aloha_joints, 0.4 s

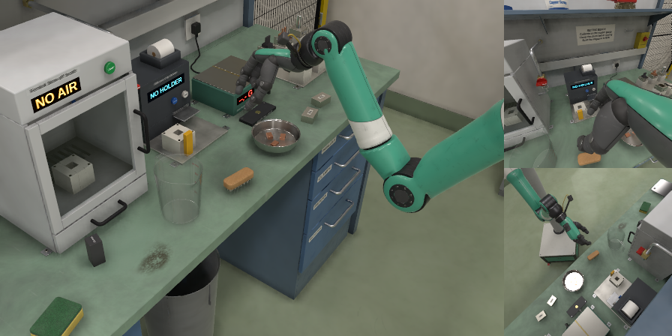R joints -42 26 117 3 -95 45, 523 484 287, -10 55 -83, 98 18 0, 34, tips 22 20 153, 22 94 155, 8 54 93. Camera -631 689 973, 77 -15 -61, -17 -99 4
[-0.738, 0.455, 2.045, 0.061, -1.658, 0.787, 0.28, 0.022, 0.020, 0.153, 0.022, 0.094, 0.155, 0.008, 0.054, 0.093]

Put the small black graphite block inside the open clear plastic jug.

[-0.937, 0.468, 1.945, -0.035, -1.569, 0.875, 0.30, 0.021, 0.020, 0.153, 0.021, 0.096, 0.155, 0.008, 0.054, 0.093]
